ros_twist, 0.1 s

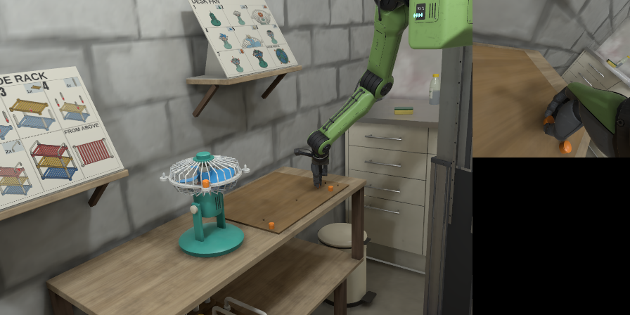R 141 -487 29, 0 0 -100, -60 -80 0, 10, tips 15 34 124, 24 59 125, 7 60 125, -10 40 60. Base. Camera 1036 850 613, -37 -89 -27, -91 40 -7

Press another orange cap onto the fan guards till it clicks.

twist: {linear: {x: -0.004, y: 0.001, z: 0.077}, angular: {x: -0.07, y: 0.03, z: 0.16}}
gripper: {position: 0.000}
thumb: {thumb_x: 0.000, thumb_y: 0.000, thumb_z: 0.000}
index: {index_x: 0.000, index_y: 0.000, index_z: 0.000}
middle: {middle_x: 0.000, middle_y: 0.000, middle_z: 0.000}
ring: {ring_x: 0.000, ring_y: 0.000, ring_z: 0.000}
cmd_vel: {linear: {x: 0.000, y: 0.000}, angular: {z: 0.00}}
